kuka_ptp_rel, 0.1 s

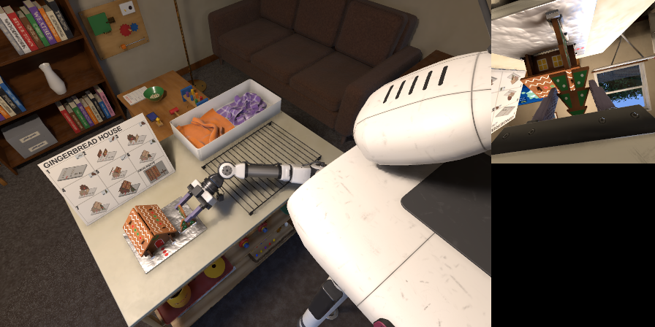R joints 51 53 -93 112 104 -47 127, 643 296 918, -7 94 -34, -100 -8 0, 59. Torso joints 690. Base. Camera 76 374 1816, 53 -34 -77, -58 -81 -4

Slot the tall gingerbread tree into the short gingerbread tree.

PTP_REL {A1 0.13, A2 -0.22, A3 -0.23, A4 -0.09, A5 -0.10, A6 0.02, A7 -0.25}
GRIP(56.1)
